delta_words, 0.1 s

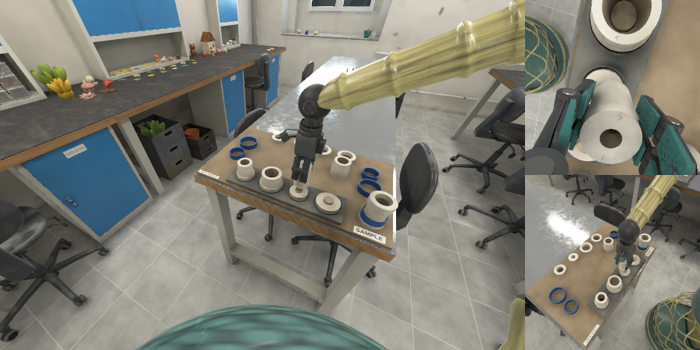R 134 416 482, 0 100 0, 47 0 88, 49. Base. Camera 1401, 0 67 74, 100 0 0

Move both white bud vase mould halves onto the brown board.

R right 22 up 2 away 42 tipaway 0 close 12 B500500500
